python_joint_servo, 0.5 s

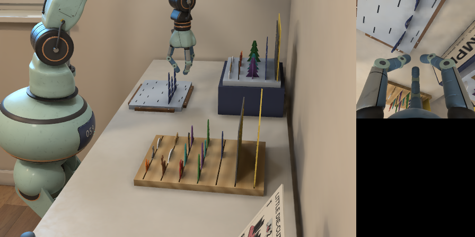R joints -34 19 113 -6 42 38, 354 248 147, 0 0 -100, 100 0 0, 23, tips 0 -20 146, 17 9 146, -17 10 146. Torso joints 282. Base. Camera 629 -1349 712, -17 89 -43, 98 17 -3
arm.servo_j([-0.598, 0.332, 1.971, -0.103, 0.736, 0.670])
arm.gripper.move(0.023)
arm.move_thumb(0.000, -0.020, 0.146)
arm.move_index(0.017, 0.009, 0.146)
arm.move_middle(-0.017, 0.010, 0.146)
torso.move(0.282)
base.move(0.000, 0.000, 0.000)

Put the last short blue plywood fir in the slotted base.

arm.servo_j([-0.326, 0.372, 1.870, -0.072, 0.783, 0.382])
